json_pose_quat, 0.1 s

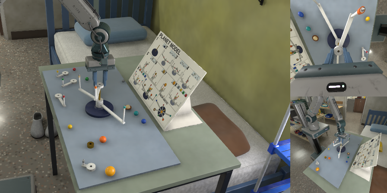R 566 -8 147, 0 0 -100, -100 -5 0, 29. Base. Camera 326 -1138 865, 31 77 -56, 95 -31 9
{"arm": {"position": [0.566, -0.008, 0.147], "rotation": [0.002, 0.726, -0.688, -0.002], "gripper": 0.029}, "base": [0.000, 0.000, 0.000]}

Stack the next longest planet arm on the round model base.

{"arm": {"position": [0.566, -0.008, 0.138], "gripper": 0.000}}
